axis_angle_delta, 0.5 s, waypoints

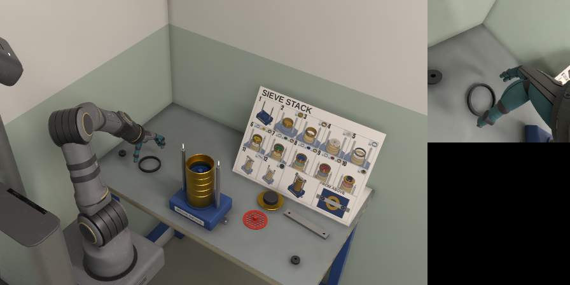R 437 176 58, 0 0 -100, 98 -18 0, 81, tips 13 -14 102, 18 93 102, 3 93 103. Base. Camera -506 -713 1207, 63 42 -65, 56 -83 1

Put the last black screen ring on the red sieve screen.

position: 0.0 0.0 -4.7; thumb: 0.0 0.0 0.0; index: 0.0 0.1 0.0; middle: 0.0 0.0 0.0
base: 0.0 0.0 0.0
